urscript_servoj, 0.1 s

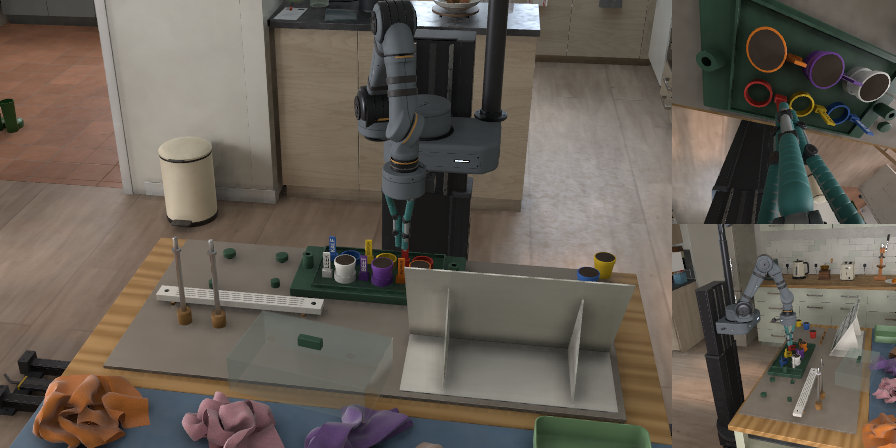R joints 42 -64 22 138 -6 23 -45, 413 -13 97, 0 0 -100, 87 -49 0, 6. Torso joints 830. Base. Camera 2207 186 1141, -86 -17 -48, -19 98 -2
servoj([0.7404, -1.1131, 0.3916, 2.4005, -0.0961, 0.4065, -0.7906])
rq_move(244)
set_torso([0.830])
set_base([0.000, 0.000, 0.0000])

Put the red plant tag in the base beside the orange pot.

servoj([0.7411, -1.1138, 0.3992, 2.4005, -0.0933, 0.3976, -0.7881])
rq_move(243)
set_base([0.000, 0.000, -0.0002])
